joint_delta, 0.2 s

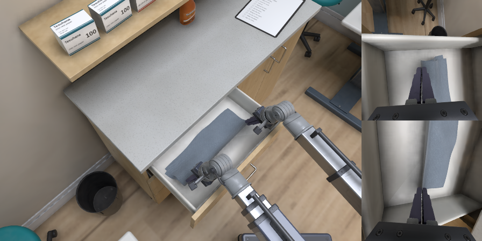R joints -33 135 136 5 -67 77, 681 266 789, 28 29 -91, 64 65 41, 2. L joints 36 20 27 -19 -75 -75, 421 527 788, 3 40 -92, 67 67 32, 2. Torso joints 517. Camera 130 550 1865, 46 1 -89, 0 -100 -1

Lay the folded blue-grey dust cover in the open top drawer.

R499506506484438507498 L507511511525419467498 T501
